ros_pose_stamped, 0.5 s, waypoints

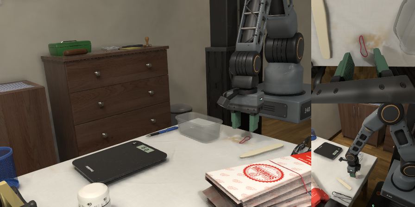R 129 -330 50, 0 0 -100, -98 -20 0, 44. Camera 654 -1044 353, -78 57 -25, 60 79 -7
pose: {position: {x: 0.1295, y: -0.3295, z: 0.0502}, orientation: {x: 0.774, y: -0.633, z: -0.001, w: 0.001}}
gripper: {position: 0.0440}

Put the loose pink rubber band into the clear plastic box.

pose: {position: {x: 0.1292, y: -0.3298, z: 0.0409}, orientation: {x: 0.774, y: -0.633, z: 0.001, w: -0.001}}
